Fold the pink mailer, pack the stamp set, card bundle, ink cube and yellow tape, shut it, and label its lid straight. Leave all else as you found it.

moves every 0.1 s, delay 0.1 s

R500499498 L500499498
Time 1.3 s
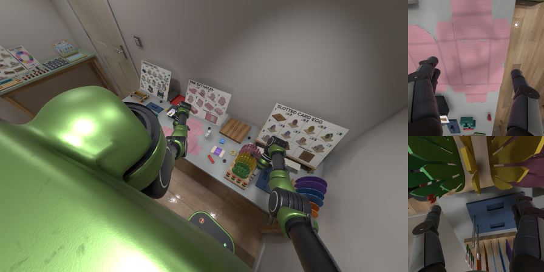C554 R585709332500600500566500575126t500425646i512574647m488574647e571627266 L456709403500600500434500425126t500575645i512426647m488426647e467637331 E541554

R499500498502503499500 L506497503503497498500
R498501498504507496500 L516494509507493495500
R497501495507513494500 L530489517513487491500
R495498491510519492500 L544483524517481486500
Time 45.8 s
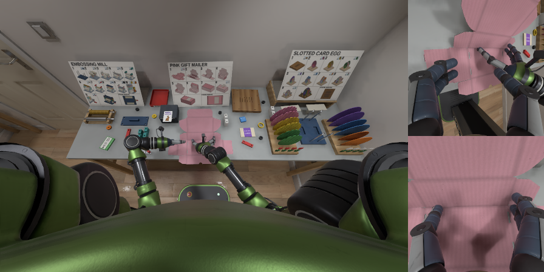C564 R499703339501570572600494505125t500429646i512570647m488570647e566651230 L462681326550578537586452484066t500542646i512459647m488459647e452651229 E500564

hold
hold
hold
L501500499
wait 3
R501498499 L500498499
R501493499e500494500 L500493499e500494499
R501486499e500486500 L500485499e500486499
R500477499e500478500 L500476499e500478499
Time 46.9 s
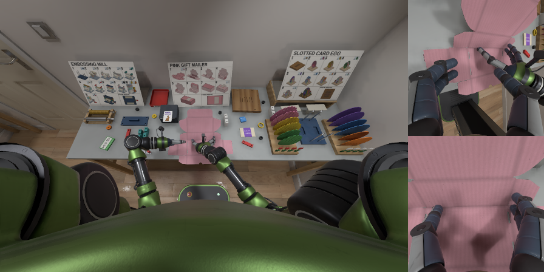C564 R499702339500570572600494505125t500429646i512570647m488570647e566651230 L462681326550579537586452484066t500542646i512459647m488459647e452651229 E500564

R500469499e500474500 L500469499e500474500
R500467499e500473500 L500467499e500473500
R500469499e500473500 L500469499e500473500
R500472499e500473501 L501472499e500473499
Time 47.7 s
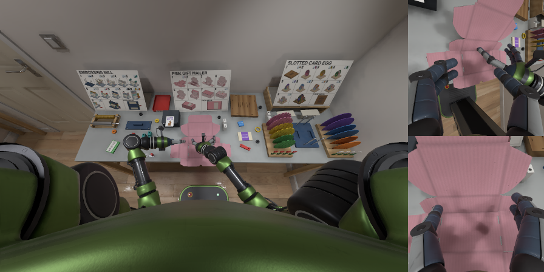C564 R499701339500570572600494505125t500429646i512570647m488570647e566651230 L462679326550579537587453484066t500542646i512459647m488459647e452651229 E500564

R500478499e500473501 L500478500e500473499
R500486499e499480501 L500485500e500479499
hold
hold
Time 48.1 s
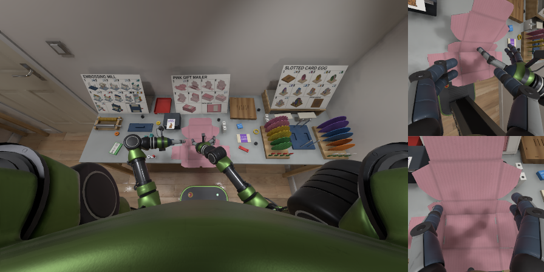C564 R499702339501570572600494505125t500429646i512570647m488570647e566651230 L462680326550578537586452484066t500542646i512459647m488459647e452651229 E500564

L500499499
hold
hold
R506507491492501501500 L511515492497498504500
R511516484483502502500 L522531484495495508500
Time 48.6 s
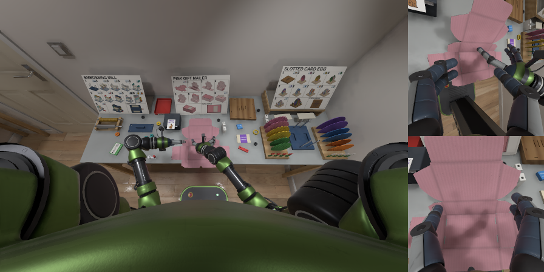C564 R499703339500570572600494505125t500429646i512570647m488570647e566651230 L462681326550579537587453484066t500542646i512459647m488459647e452651229 E500564

R518530478473504503500 L532545474495494509500
R522540477466504503500 L534550468498495507500
R522550487462503502500 L532551463501496505500
R519555499462502501500 L530550461504496503500
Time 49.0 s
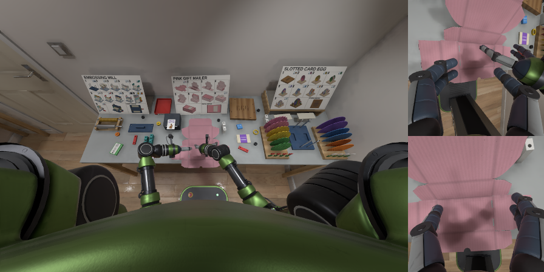C564 R505713333500588548600498502125t500429646i512570647m488570647e564652231 L471695318541584535591460491066t500542646i512459647m488459647e452649219 E500564

R513549506471501500500 L528549458507496502500
R507540505482501500500 L526548457509495501500
R504528502491500499500 L523550455514494498500
R502519500 L519550455517493494500
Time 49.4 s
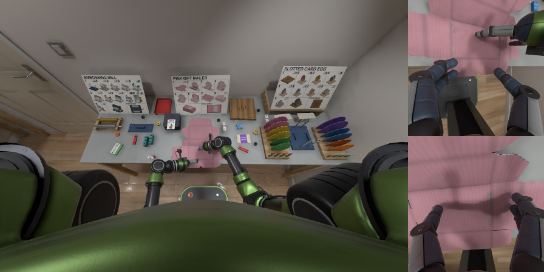C564 R509730332500598519600500502125t500429646i512570647m488571647e556653243 L481712305537582543592462493066t500542646i512459647m488459647e448643203 E500564

R505511500499501500500 L515549457519493485500
R508507499 L513545464518495478500
R513507499500502500500 L514539479514496480500
R516506498500502501500m500499501 L516534495509497487500
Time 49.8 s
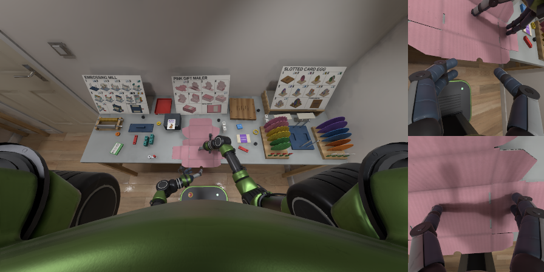C564 R510732334502599517600498501126t500427645i512570647m488571646e556653247 L487727293546565560585449490066t500542646i512459647m488459647e443640199 E500564

R514506498t500502500 L514525514
L511515526
Rm500497502 L506497525
Rt500503501 L504483516
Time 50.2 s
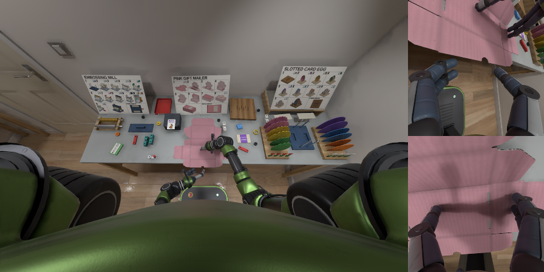C564 R514732334502599517600498499126t500426644i512570647m488572646e556653245 L491735297550557565581443488066t500542646i512459647m488459647e439645209 E500564

L501474510
Rt500504502m500497501 L501470510
L502471515
Rt500505502m500496501 L503474519
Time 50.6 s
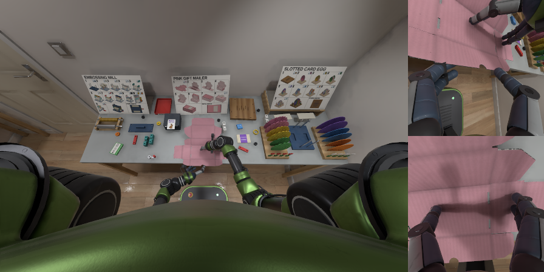C564 R514732334502599517600498499126t500426645i512570647m488572646e556653245 L491727301550558565581443489066t500542646i512458647m488459647e439645207 E500564

Rt500505502 L503478524
L503482527i500503500
Rt500505502m500495502 L503489530
Rt500505502 L502495531i500504500
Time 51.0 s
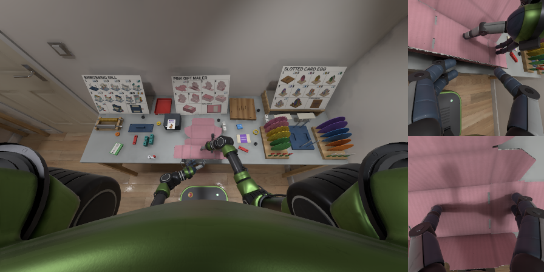C564 R514732334502599517600498499126t500427645i512570647m488572646e556653245 L492720308550558565581443489067t500542646i512457647m488459647e439645207 E500564

Rt500505502m500494502 L501503531i500504500
Rt500505502 L501509529i500503500
Rt500506502 L500509521
Rm500493503 L501505509
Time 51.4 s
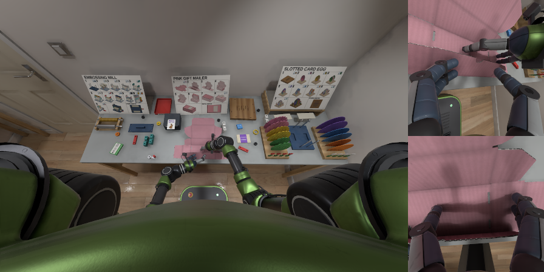C564 R514732334502599517600498499126t500427645i512570647m488572646e556653245 L492721318550558565581443489065t500542646i512461646m488459647e441648214 E500564

L501497491
L501491476i500498500
Rm500492503 L501494464
Rt500506502 L499501460500502502500t500503500i500493501m500496500
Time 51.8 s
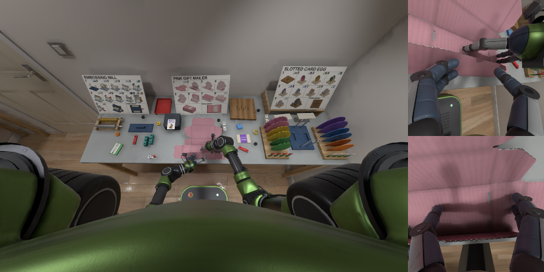C564 R514732334502599517600498499126t500428645i512570647m488573646e556653245 L492720315550558565581443489064t500542646i512462646m488459646e441647213 E500564

Rm500491503 L494506460499509509500t500504500i500492501
L489507462497517517500i500495500
L485506468495524524500t500506500i500494500m500494500
Rm500491503 L483506474494525526500m500495500
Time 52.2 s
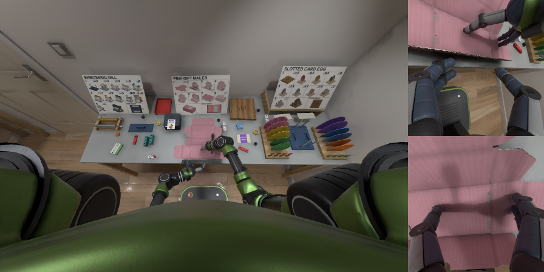C564 R514732334502599517600498499126t500428645i512570647m488572646e556653245 L490722302550564559585452480073t500546646i512455647m488456646e442644205 E500564

Rm500490503 L486504484495519520500i500497500
L491503492497510512500
hold
Rm500490503
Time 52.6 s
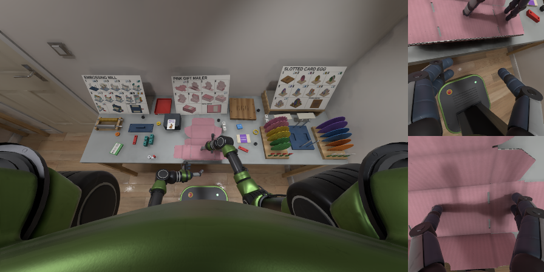C564 R514732334502599517600498499126t500428645i512570647m488572646e556653245 L486723296545576546588469464081t500550646i512451647m488451646e446643203 E500564

Rt500506502
hold
Rm500489503
hold
L501500501
hold
Rm500488503 L501500501
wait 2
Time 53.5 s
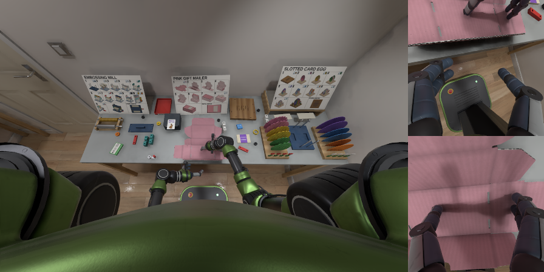C564 R514732334502599517600498499126t500428645i512570647m488572646e556653245 L486723296545577546588470464081t500550646i512451647m488451646e446643203 E500564

L491503502499510506500t500503500i500498500m500497500
Rm500488504 L480506503498520512500t500505500i500496500m500495500
L469510506497529517500
Rm500487504 L465513508496531519500
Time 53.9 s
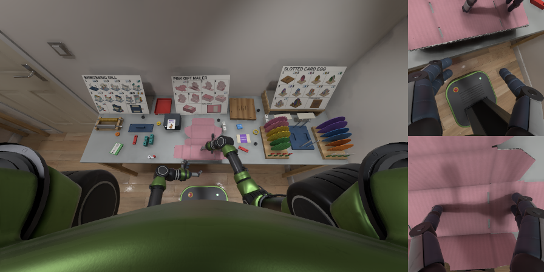C564 R514732334502599517600498499126t500428645i512570647m488572646e556653245 L482724297545580540585476453088t500553646i512449647m488448647e447644206 E500564

L472511512497524515500
L482506516498514510500
Rm500487504 L493500521
Rt500506502 L500497524499502502500
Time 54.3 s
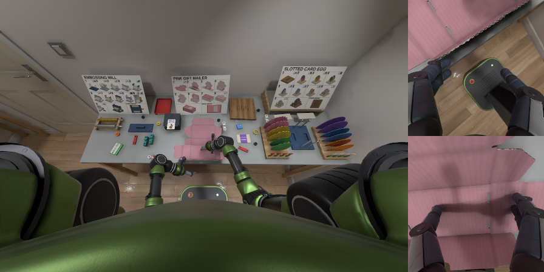C564 R514732334502599517600498499126t500428645i512570647m488572646e556653245 L474728300540587527574486434090t500555646i512448647m488447647e449649217 E500564

L505495526
L509494525i500499499
Rm500486504 L514494522
L519496518i500498499
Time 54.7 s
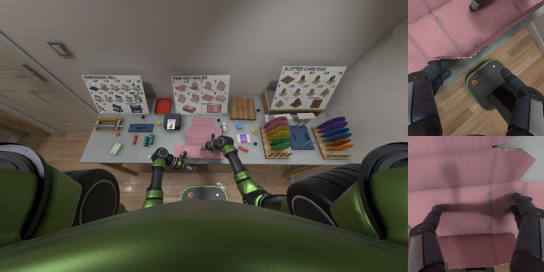C564 R514732334502599517600498499126t500428645i512570647m488572646e556653245 L475726308540588526573487433090t500555646i512448647m488447647e447651224 E500564

L524498513
L527499510i500498500
L528500507
Rm500485505 L525500505
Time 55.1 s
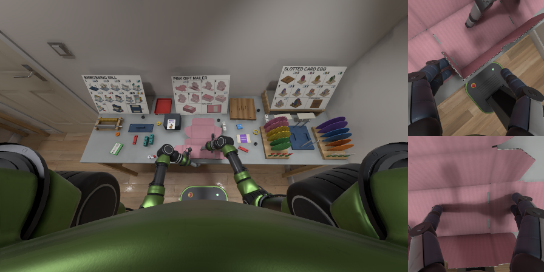C564 R514732334502599517600498499126t500428645i512570647m488572646e556653245 L483726313539588526573487433091t500555646i512446646m488447647e445652228 E500564

L518500503
L506500501
Rm500485504 L480498499
L457494499t500497500i500504500m500503500
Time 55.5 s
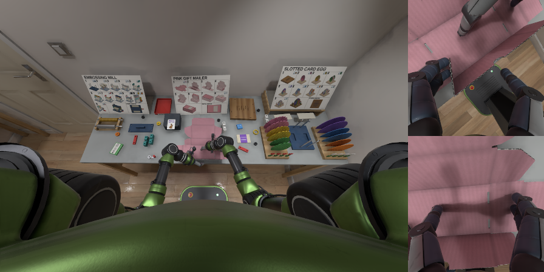C564 R514732334502599517600498499125t500428645i512570647m488571647e556653245 L488726314539588526573487433092t500555646i512445646m488446646e444652230 E500564

L448484511500500499500t500494501i500506501m500505501
L452477526500499496500t500486500i500511501m500511501
L460478541500496485500t500477498i500518500m500518500
L467485548500493473500t500502499i500504499m500504499
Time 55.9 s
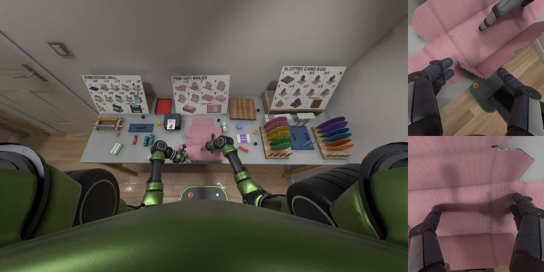C564 R514732334502599517600498499125t500428646i512570647m488571647e556653245 L473721318542587526573484434074t500545646i512453647m488454647e447652232 E500564

L475494551500491470500t500505500i500499500
L485502550501492475500m500495500
Rm500485503 L495511548501495485500i500498500
Rt500506502 L504519544
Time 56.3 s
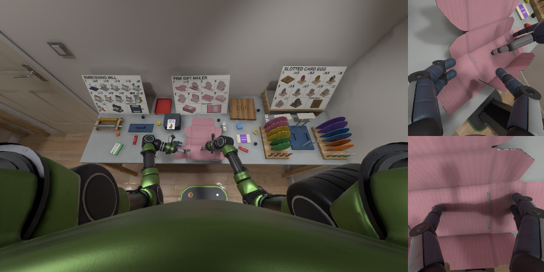C564 R514732333502599517600498499125t500428646i512570647m488571647e556653245 L466719334564570531570462440072t500545646i512456647m488456647e444653250 E500564

L516520534500499498500
L525517521
L525510507
L518505495
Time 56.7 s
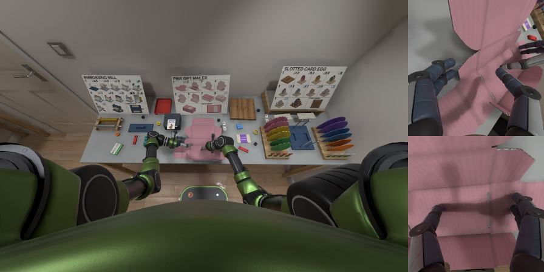C564 R514732333502599517600498499125t500428646i512570647m488571646e556653244 L471725345567568532569459441072t500545646i512456647m488456647e440651265 E500564

L510500484
L504498477
L502495473
Rm500484505 L503494473
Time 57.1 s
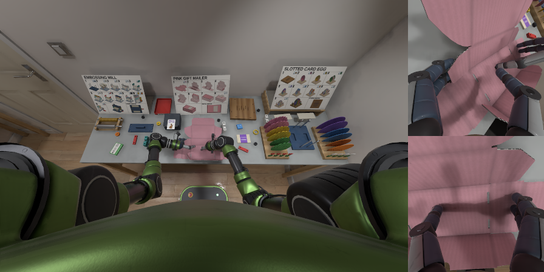C564 R514732333502599517600498499125t500428646i512570647m488571646e556653245 L474725340566568532570460441073t500545646i512456647m488455647e441651262 E500564

L507492474
L512492476
L517493479
L521495482
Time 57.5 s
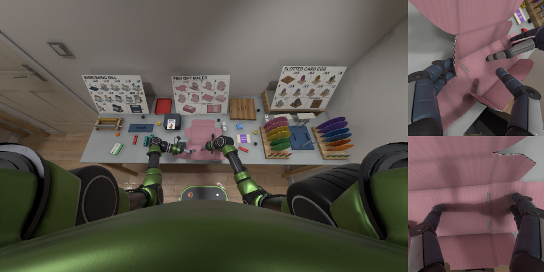C564 R514732334502599517600498499125t500428646i512570647m488571647e556653245 L476723332566568532570460441073t500545646i512455647m488455647e444653251 E500564

L524498488
L525501493i500502500
L519502497
L508501499
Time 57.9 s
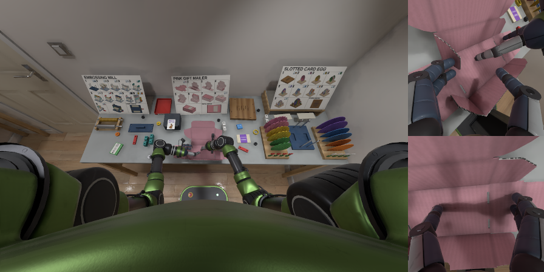C564 R514732334502599517600498499125t500428646i512570647m488571647e556653245 L484722329566568532570460441073t500545646i512454646m488455647e445653245 E500564

L487498501i500502500
Rt500505502 L467494502498499501500i500502500
Rm500484504 L456484499493494507500
L455477495488490513500
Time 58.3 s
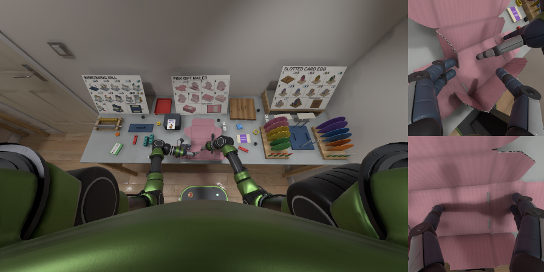C564 R514732334502599517600498499125t500428646i512570647m488571647e556653245 L479721329565569532570460442072t500545646i512456646m488455647e445653245 E500564

L460480495483485518500t500496500i500503500m500503500
L465489499480483521500t500498500i500501500m500502500
L471500503478480523500t500495500i500504500m500504500
Rm500484504 L475506505476479524500t500500499i500501500m500500499
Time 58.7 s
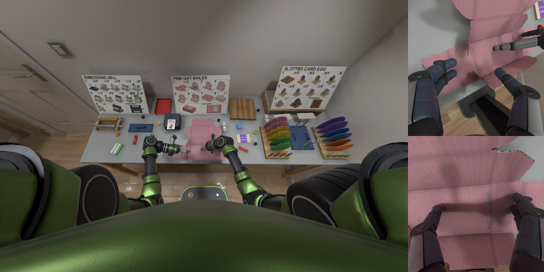C564 R514732334502599517600498499125t500428646i512570647m488571647e556653245 L465716328546585526586466461068t500543646i512458646m488457647e447653241 E500564

L479510507476479524500t500496500i500503500m500503500
L482510508478480523500t500501500i500499500m500501500
L487509507482484519500i500499500
L491507505487488514500i500499500
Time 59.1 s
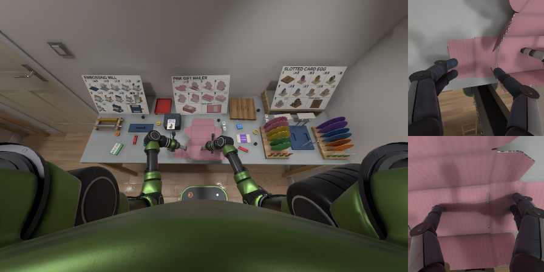C564 R514732334502599517600498499125t500428646i512570647m488571647e556653245 L457720330517598509598484489064t500541646i512459646m488459647e446653243 E500564

L495504503492493509500
hold
hold
hold
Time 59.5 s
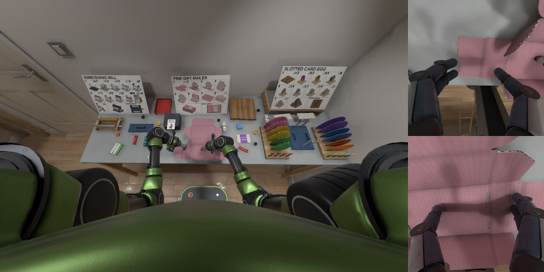C564 R514732334502599517600498499125t500428646i512570647m488571647e556653245 L455721330506600500600494499066t500542646i512459646m488459647e445653246 E500564

hold
Rt500505501 L499515500
L498528499
L497533498
L499526498
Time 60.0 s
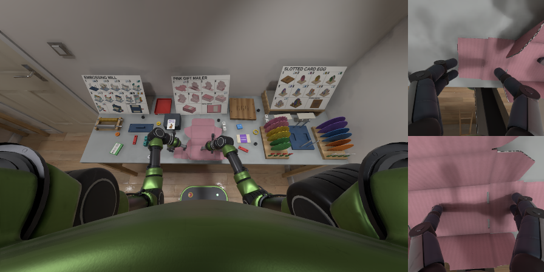C564 R514732334502599517600498499125t500428645i512570647m488571647e556653245 L455725330506600500600494499066t500542646i512459646m488459647e445653247 E500564

Rm500484503 L503516498
Rt500505502 L507507499
L510503499
Rm500484504 L511501499500500499500
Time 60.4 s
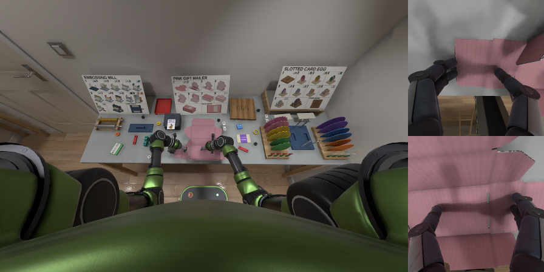C564 R514732334502599517600498499125t500428645i512570647m488571646e556653245 L455732330506600500600494499067t500542646i512458646m488458646e445653248 E500564

L507496500500500496500i500502500
L503489500500500492500
L501483500500500488500i500505500m500506500
Rt500505502m500483505 L500480500500500485500i500507500m500507500
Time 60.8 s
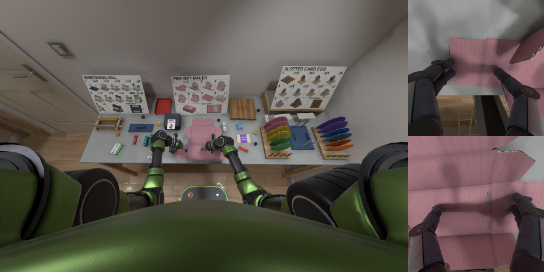C564 R514732334502599517600498499125t500428645i512570647m488571646e556653245 L457731330508600500600492499071t500542646i512454647m488454647e445653248 E500564

L502479499500500485500i500508500m500508500
L503480499500500487500i500509500m500509500
L507481499500500489500i500510500m500510500
L510482500500500492500i500510500m500510500
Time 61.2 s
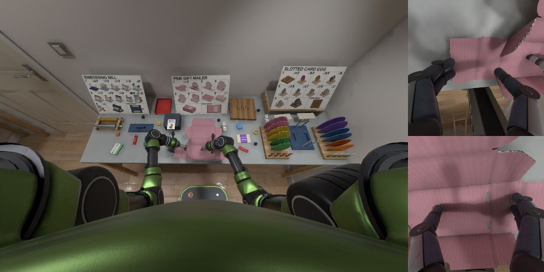C564 R514732334502599517600498499125t500429646i512570647m488571646e556653245 L458724330523597500597477499070t500542646i512455647m488455647e445653249 E500564

L515484500i500510500m500511500
Rt500504502 L519486500500501498500i500511499m500511499
Rm500482505 L523490500500501500500m500512499
L525493500500501502500i500510499
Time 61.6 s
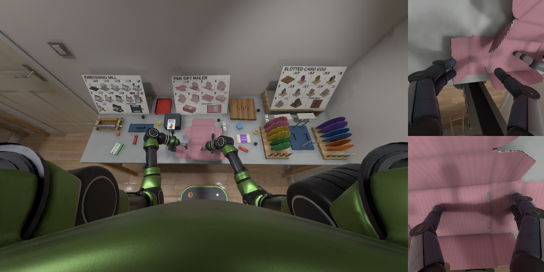C564 R514732334502599517600498499125t500429646i512570647m488571646e556653245 L461718331528596500596472499068t500542646i512457647m488457647e445653248 E500564

L524497500500500503500i500507500
Rt500504501 L521499500500500503500i500503501
L514499500i500499501m500500501
L508499499i500497501m500496501
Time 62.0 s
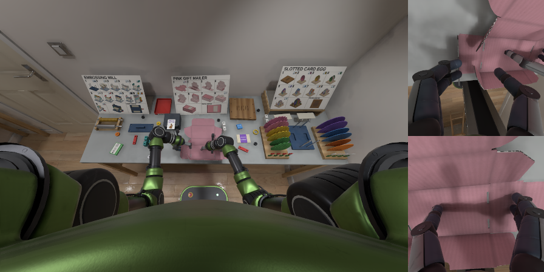C564 R514732334502599517600498499125t500428646i512570647m488570647e556653245 L468716330524597500597476499058t500542646i512467646m488467646e445653246 E500564

Li500495501m500493501
Li500494500m500493500
Li500495500
hold
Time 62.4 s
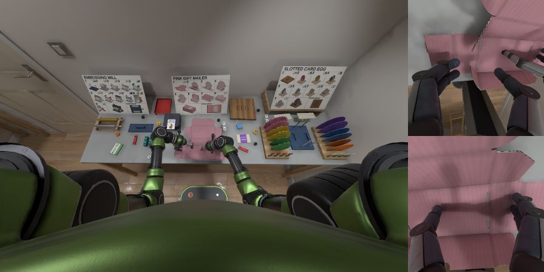C564 R514732334502599517600498499125t500428646i512570647m488570647e556653245 L470716330524597500597476499063t500542646i512462647m488461647e445653245 E500564

hold
hold
L500501500
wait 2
Rm500484504
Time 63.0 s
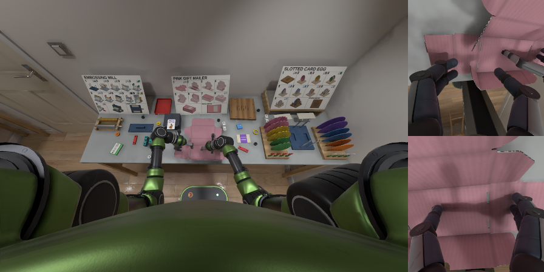C564 R514732334502599517600498499125t500428646i512570647m488570647e556653245 L469716330524597500597476499066t500542646i512460647m488459646e445653245 E500564

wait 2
L488494499
L476489498
Rt500504501 L462493498500500495500t500496500i500503500m500503500
L455503499500500489500t500497500
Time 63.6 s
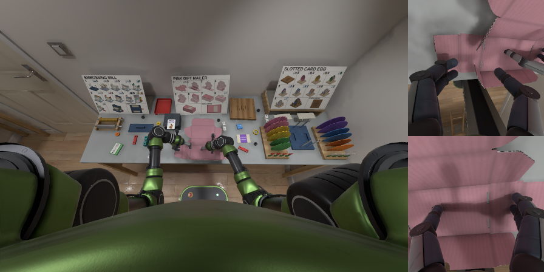C564 R514732334502599517600498499125t500428646i512570647m488570647e556653245 L465714330524597500597476499066t500542646i512460647m488459646e445653245 E500564

L459518499500500483500i500502500m500502500
L469528499500500482500t500494500i500505500m500505500
L486532499500500486500t500499500i500501500m500501500
L501530499500500494500t500496500i500504500m500503500
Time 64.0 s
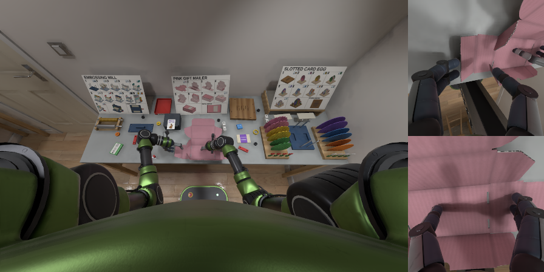C564 R514732334502599517600498499125t500428645i512570647m488571647e556653245 L453719330541591500591459499056t500537646i512464647m488463646e443653251 E500564

L515524499500500503500t500497500i500504500m500503500
L523517500500500511500t500491500i500509500m500509500
L525511500500500520500t500498500i500502500m500501500
L521506500500500528500t500494499i500504499m500504500
